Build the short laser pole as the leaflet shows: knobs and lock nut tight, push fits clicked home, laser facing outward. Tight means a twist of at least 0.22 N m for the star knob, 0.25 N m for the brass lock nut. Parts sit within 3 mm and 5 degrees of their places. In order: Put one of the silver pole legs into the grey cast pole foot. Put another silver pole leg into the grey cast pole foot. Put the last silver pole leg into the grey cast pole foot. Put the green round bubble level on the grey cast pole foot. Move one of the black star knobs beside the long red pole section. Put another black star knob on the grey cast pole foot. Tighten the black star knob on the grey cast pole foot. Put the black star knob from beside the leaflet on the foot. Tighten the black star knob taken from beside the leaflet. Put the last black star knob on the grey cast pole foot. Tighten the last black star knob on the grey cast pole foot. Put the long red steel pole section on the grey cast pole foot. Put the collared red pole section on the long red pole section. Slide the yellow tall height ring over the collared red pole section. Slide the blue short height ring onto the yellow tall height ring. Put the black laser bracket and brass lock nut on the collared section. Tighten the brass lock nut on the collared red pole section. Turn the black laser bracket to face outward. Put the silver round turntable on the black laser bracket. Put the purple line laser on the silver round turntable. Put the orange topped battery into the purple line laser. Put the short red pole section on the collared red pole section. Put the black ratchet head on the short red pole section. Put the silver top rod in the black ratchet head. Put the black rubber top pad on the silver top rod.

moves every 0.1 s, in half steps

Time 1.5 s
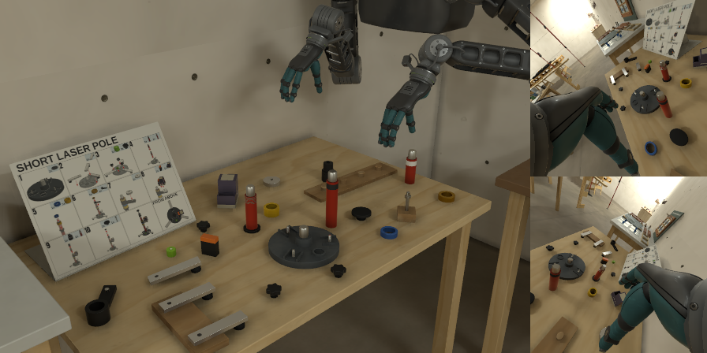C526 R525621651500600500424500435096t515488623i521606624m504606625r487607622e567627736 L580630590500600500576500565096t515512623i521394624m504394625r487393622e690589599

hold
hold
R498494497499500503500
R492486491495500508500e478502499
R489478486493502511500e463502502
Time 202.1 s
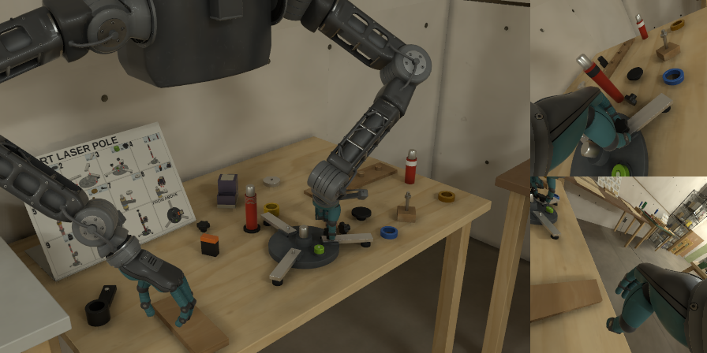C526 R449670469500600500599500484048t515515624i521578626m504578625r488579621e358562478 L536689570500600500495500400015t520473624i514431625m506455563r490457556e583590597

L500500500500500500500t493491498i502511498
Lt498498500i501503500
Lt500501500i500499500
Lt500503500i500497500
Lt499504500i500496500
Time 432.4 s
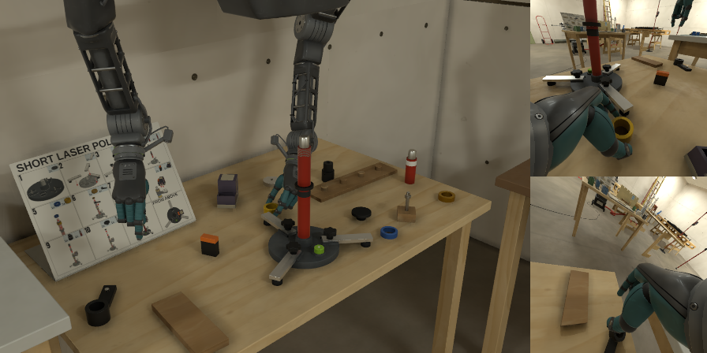C526 R431647511500600500509500400029t515516624i515577626m506543574r490540566e423515508 L500695617445582485473500596038t515490625i515417625m506457574r490460566e534581692

hold
hold
Lt500495500i500505500
hold
Lt500495500i500505500
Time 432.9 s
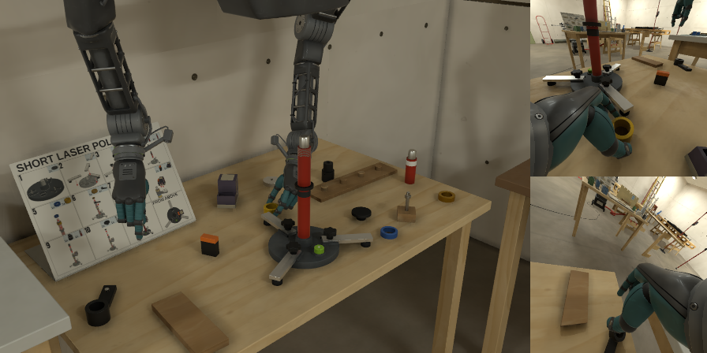C526 R431647511500600500509500400029t515516624i515577626m506543574r490540566e423515508 L500695617445582485473500596033t515487625i515420625m506457574r490460566e534581692

Lt500496500i500505500
Lt500497500i500505500
Lt500497500i500505500
Lt500496500i500505500
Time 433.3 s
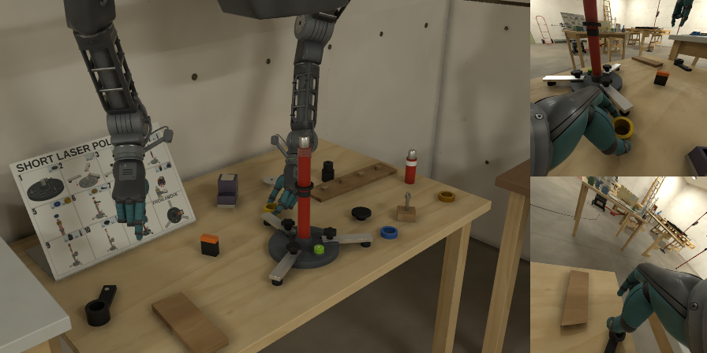C526 R431647511500600500509500400029t515516624i515577626m506543574r490540566e423515508 L500695617445582485473500596027t515483625i515425625m506457574r490460566e534581692

Lt500500499i500501500
Lt500495499i500505499m500500499r500500499
Lt501489498i501511498m500500497r500500497
Lt501485498i502514497
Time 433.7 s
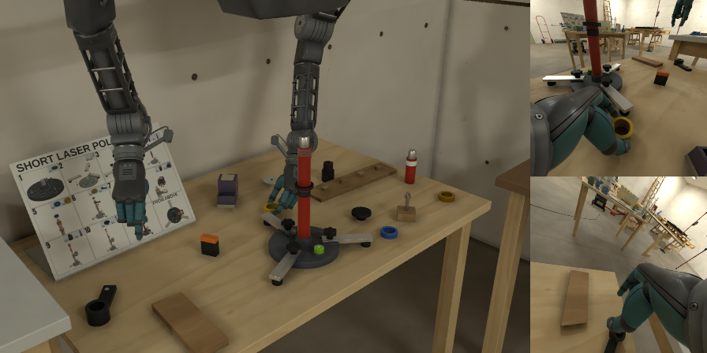C526 R431647511500600500509500400029t515516624i515577626m506543574r490540566e423515508 L500695617445582485473500596025t515482624i515427625m506457572r490460564e534581692

Lm500500497r500500497
Lt501485498i502514497m500500497r500500497
Li501514497m500500497r500500497
Lm500500497r500500497
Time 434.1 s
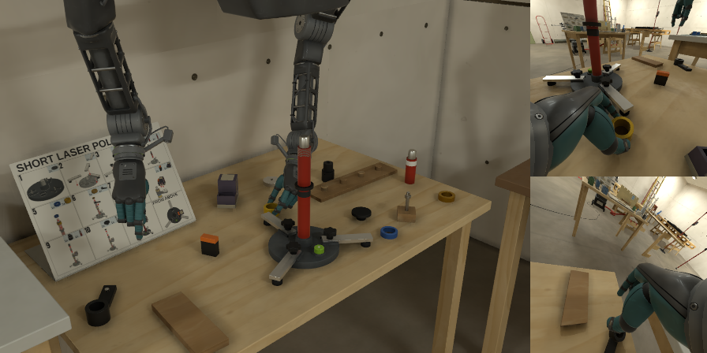C526 R431647511500600500509500400029t515516624i515577626m506543574r490540566e423515508 L500695617445582485473500596024t515481624i515427625m506456569r490460561e534581692

Lm500500497r500499497
hold
L500488500m500500497r500499498
L500466500
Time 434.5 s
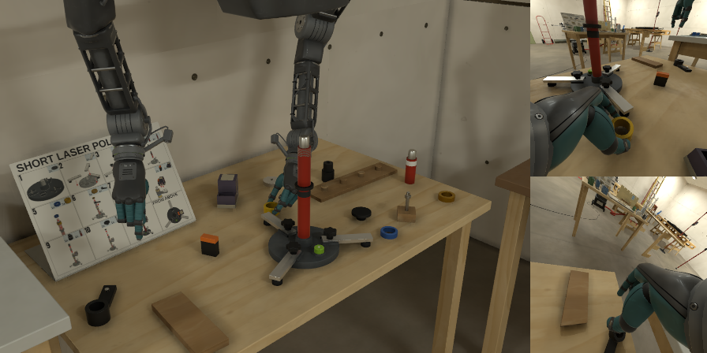C526 R431647511500600500509500400029t515516624i515577626m506543574r490540566e423515508 L500693617445582485473500596025t515481624i515427625m506456565r490459558e535580693

L502442499502502499500
L505418497501504497500m500499498r500499499
L509410488497508499500
L509424485498512501500
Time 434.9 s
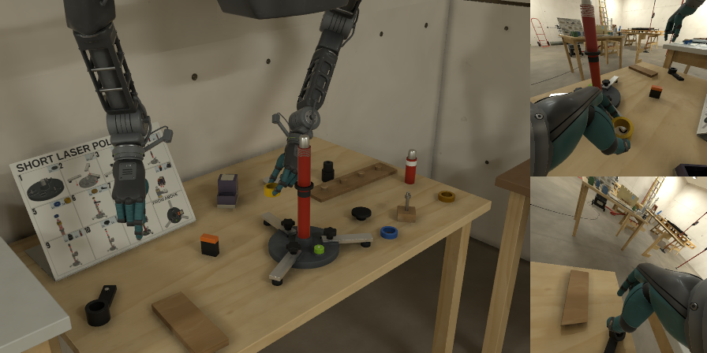C526 R431648511500600501509501400029t515516624i515577626m506543574r490540566e423515508 L501676616445582487478501598025t515481624i515427625m506455563r490458556e554579705

L514438484500514500500
L514440484500516500500
L513430480501524502500
L521420473501530502500
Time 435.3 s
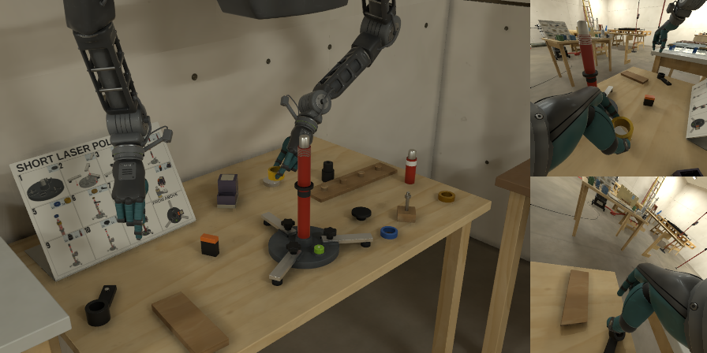C526 R431647511500600500509500400029t515516624i515577626m506543574r490540566e423515508 L505662612444583496492500600024t515481624i515427625m506455563r490458556e586584697

L528416466500532500500
L523414465498532501500
L522412460500532500500
L525410456500532500500
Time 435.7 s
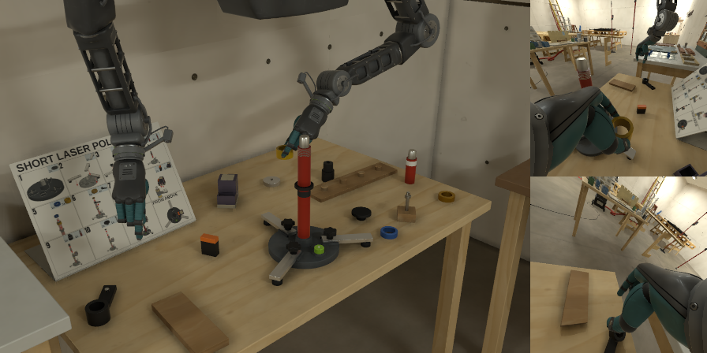C526 R431647511500600500509500400029t515516624i515577626m506543574r490540566e423515508 L510643605445583509516500599024t515481624i515427625m506455563r490458556e610583680

L524408455501532502500
L524410455501532502500
L525414449501532502500e570456386
L525420442501532502500e562446377
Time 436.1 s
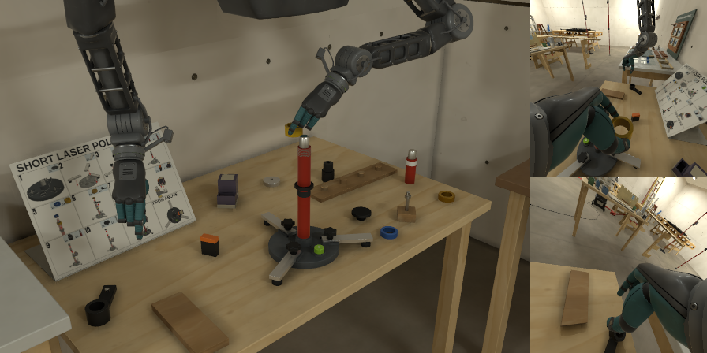C526 R431647511500600500509500400029t515516624i515577626m506543574r490540566e423515508 L516624595448583522539500592024t515480624i515427625m506455563r490458556e626576658

L521430428499530503500e549440371
L517444414499530503500e534438368
L514466404501528502500e515438373
L511482404501524502500e497448389
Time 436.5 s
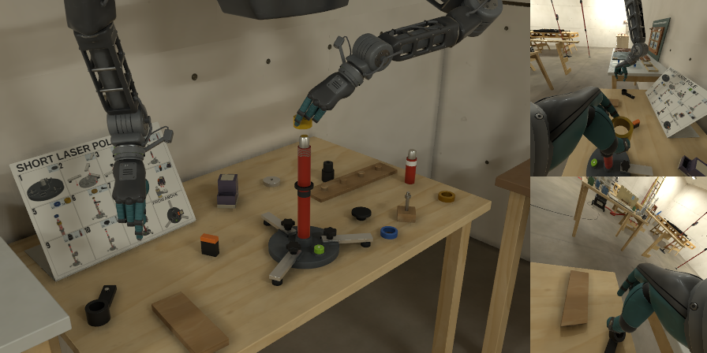C526 R431647511500600500509500400029t515516624i515577626m506543574r490540566e423515508 L520614577454582533558500582024t515480624i515427625m506455563r490458556e634563631

L505494424501518502500
L503500451501510502500
L501502478
hold
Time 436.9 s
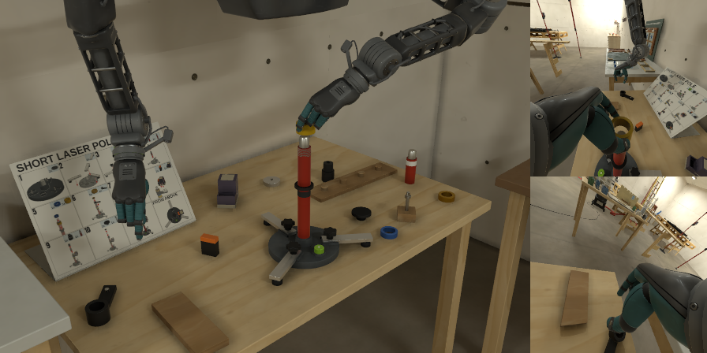C526 R431647511500600500509500400029t515516624i515577626m506543574r490540566e423515508 L521614568456582536563500577024t515480624i515427625m506455563r490458556e632558619

L500500500500500500500
L500500500
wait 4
L498506501501500502500
L496510500504500502500
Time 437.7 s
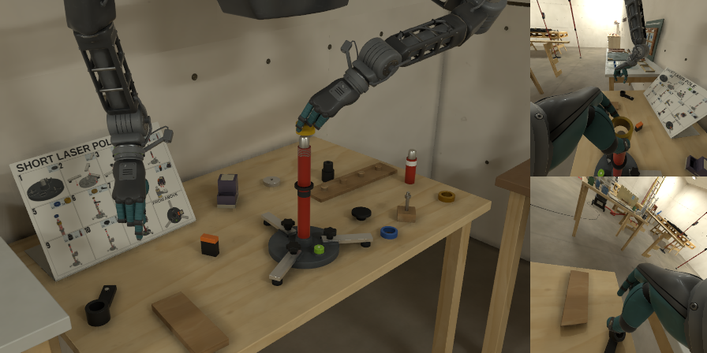C526 R431647511500600500509500400029t515516624i515577626m506543574r490540566e423515508 L521615568455582537563500577024t515480624i515427625m506455563r490458556e632559619

L496510500
L497510499
L498510501
L500510500
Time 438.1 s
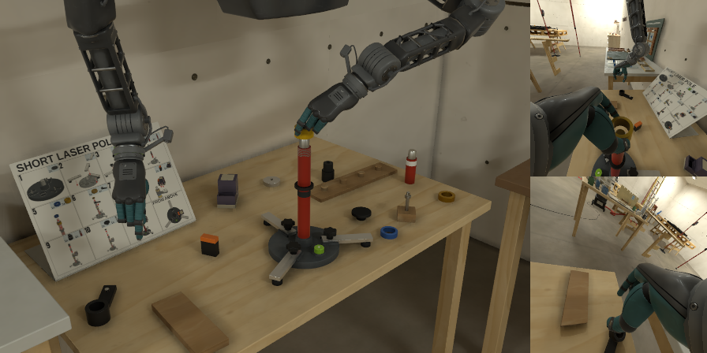C526 R431647511500600500509500400029t515516624i515577626m506543574r490540566e423515508 L520617569455581538563499577024t515480624i515427625m506455563r490458556e631560619

L500512500
L499512498
L499512498
L500510500
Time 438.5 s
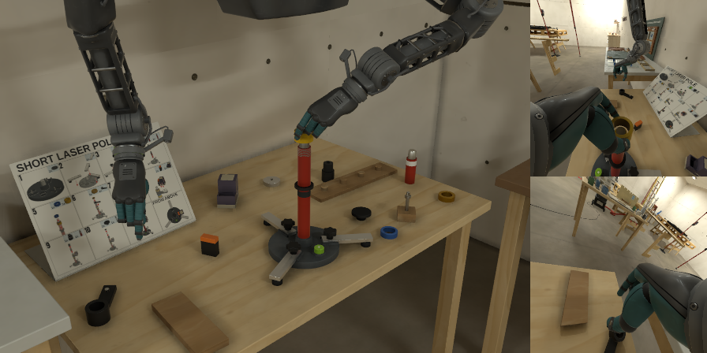C526 R431647511500600500509500400029t515516624i515577626m506543574r490540566e423515508 L520620568455581538563499577024t515480624i515427625m506455563r490458556e630561619

L500510500
L500512500
L500512500
L500510500
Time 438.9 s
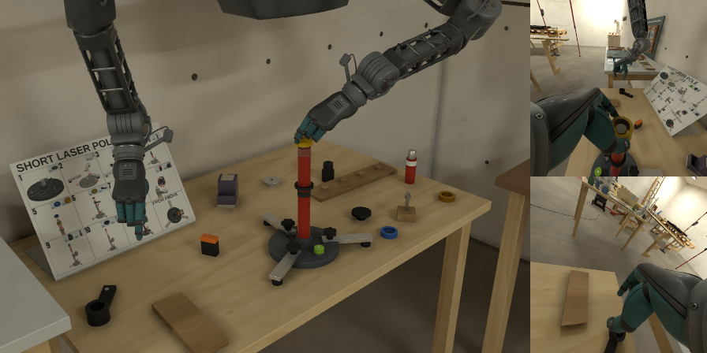C526 R431647511500600500509500400029t515516624i515577626m506543574r490540566e423515508 L520622568455581538563499577024t515480624i515427625m506455563r490458556e629562619

L500510500
L500510500
L500510500
L501512502
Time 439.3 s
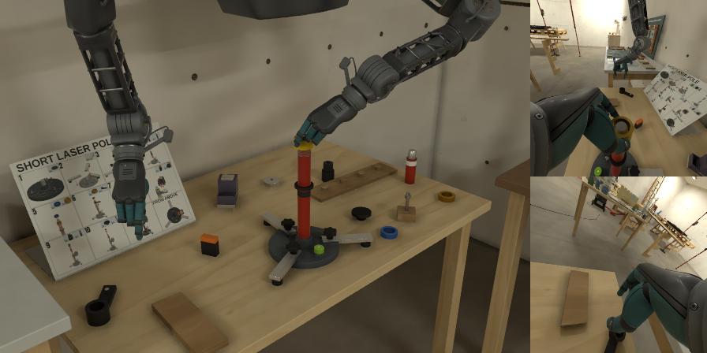C526 R431647511500600500509500400029t515516624i515577626m506543574r490540566e423515508 L520624568455581538563499577024t516480624i515428625m506455563r490458556e629563619

L500500500t499486497r500499499
hold
hold
hold
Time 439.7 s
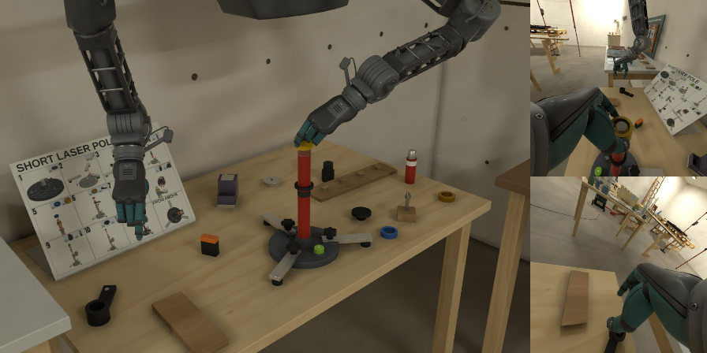C526 R431648511500600500509500400029t515516624i515577626m506543574r490540566e423515508 L520624568455581538563499577024t515480624i515427625m506455563r490457556e629563619

hold
hold
L501500502
L502498503
L503498505
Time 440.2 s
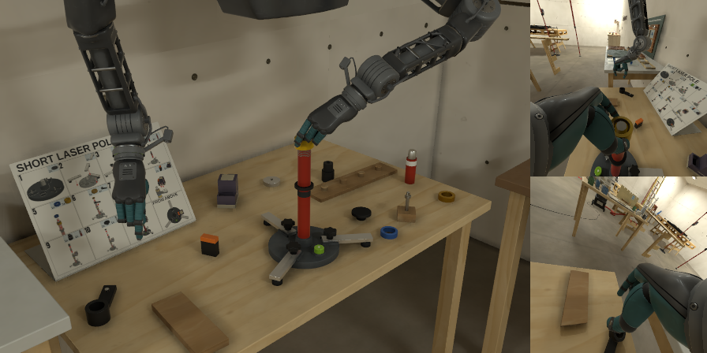C526 R431647511500600500509500400029t515516624i515577626m506543574r490540566e423515508 L520624569455581538563499577024t514480624i515427625m506455563r490457556e629563620

L502500503
L500504500
L500506500
L500508500
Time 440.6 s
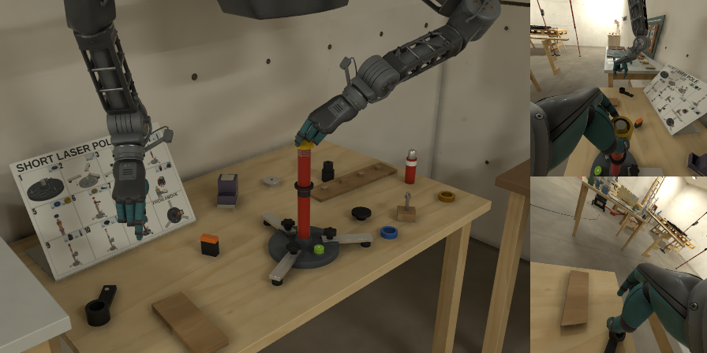C526 R431647511500600500509500400029t515516624i515577626m506543574r490540566e423515508 L520624569455581538563499577024t514481624i515428625m506455563r490457555e629563620

L500512500
L500498500
hold
hold
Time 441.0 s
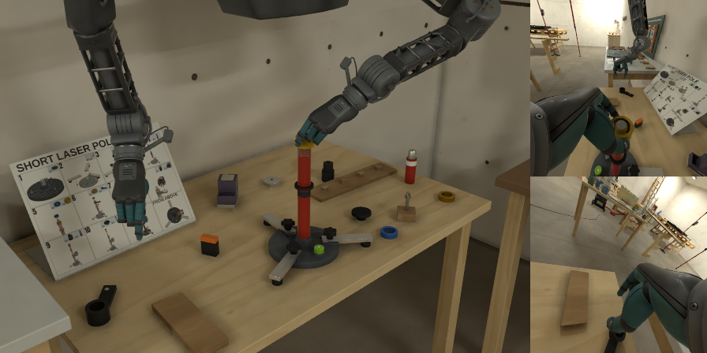C526 R431648511500600500509500400029t515516624i515577626m506543574r490540566e423515508 L520624569455581538563499577024t514481624i515428625m506455563r490457555e629563620

hold
hold
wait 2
L497498499505500504500
L497498499506500506500t502486498
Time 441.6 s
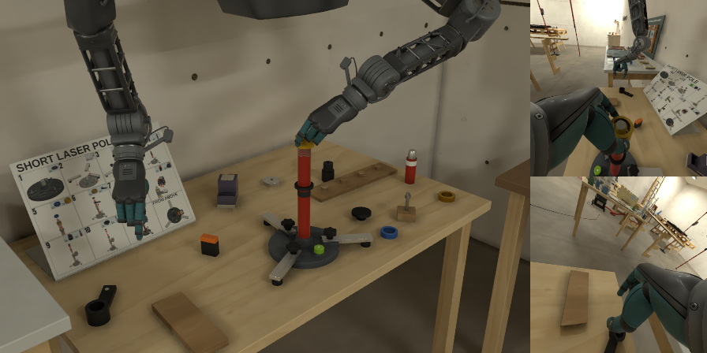C526 R431647511500600500509500400029t515516624i515577626m506543574r490540566e423515508 L520624569454580539563499577024t514481624i515428625m506455563r490457555e629563620

L499498498505500504500
L502500499
L502504499
L500506500
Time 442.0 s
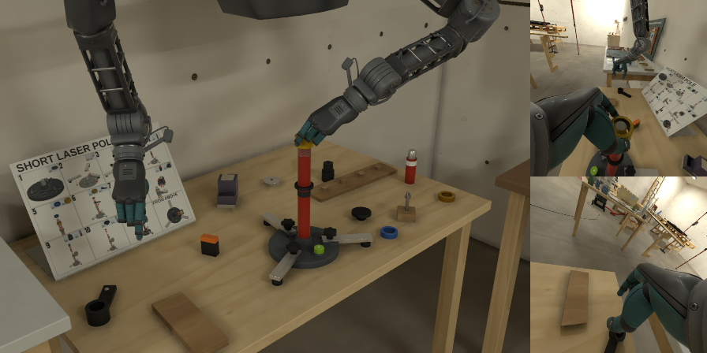C526 R431647511500600500509500400029t515516624i515577626m506543574r490540566e423515508 L520624569453578541563498577024t515481624i515428625m506455563r490457555e629564620

L500506500
L500506500
L500508500
L500512500
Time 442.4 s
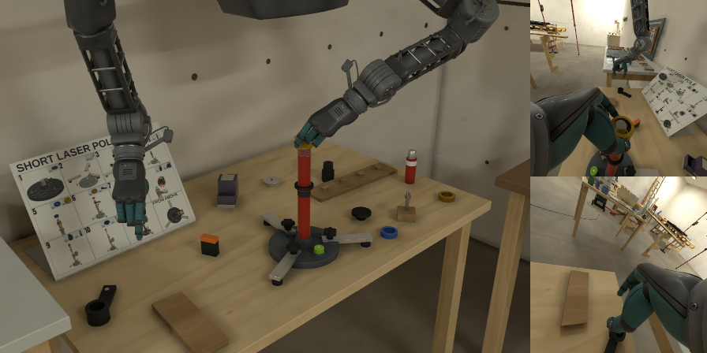C526 R431647511500600500509500400029t515516624i515577626m506543574r490540566e423515508 L520625569452578541563498577024t515481624i515428625m506455563r490457555e628564620

L501514502
L501512502
L501512502
L498512501
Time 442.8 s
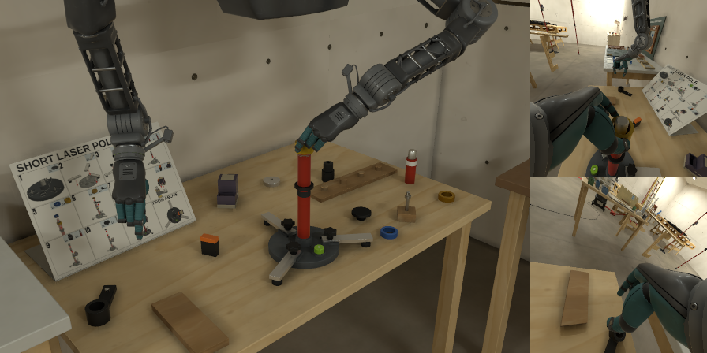C526 R431647511500600500509500400029t515516624i515577626m506543574r490540566e423515508 L520628569453578541563498577024t515481624i515428625m506455563r490457555e627566621

L498512501
L498512501
L500512500
L500514500
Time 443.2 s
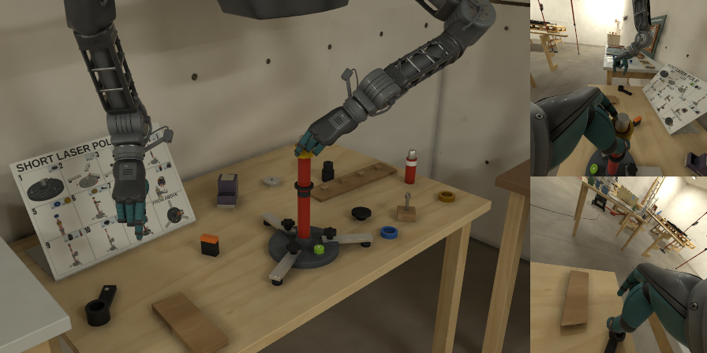C526 R431647511500600500509500400029t515516624i515577626m506543574r490540566e423515508 L520630569453578541563498577024t515481624i515428625m506455563r490457555e627567621

L500514500
L500512500
L501510502
L498510501
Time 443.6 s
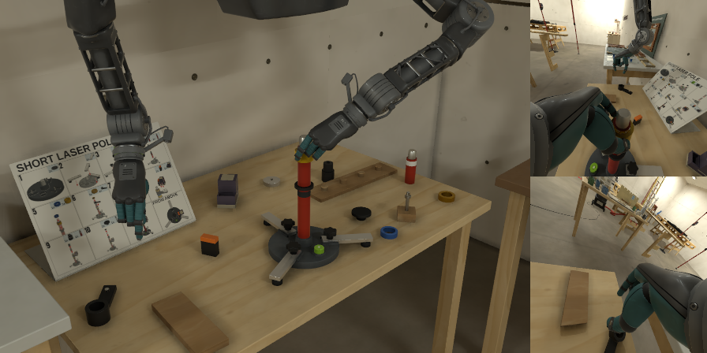C526 R431647511500600500509500400029t515516624i515577626m506543574r490540566e423515508 L520633569453578541563498577024t515481624i515428625m506455563r490457555e626568621

L498512501
L498512501
L498512501
L498512501
